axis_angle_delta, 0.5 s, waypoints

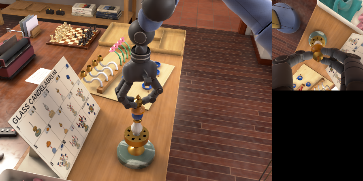R 599 -423 257, 0 0 -100, 97 -23 0, 18, tips 0 -23 158, 15 18 160, -15 18 159. Base. Camera 961 223 861, -38 -71 -59, -89 46 3

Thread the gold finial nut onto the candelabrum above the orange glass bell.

position: 0.0 0.0 -0.1; rotation: 0.08 -0.01 1.00 1.3; gripper: 2.1; thumb: 0.0 -0.2 0.0; index: 0.0 0.2 0.0; middle: 0.0 0.2 0.0
base: 0.0 0.0 0.0
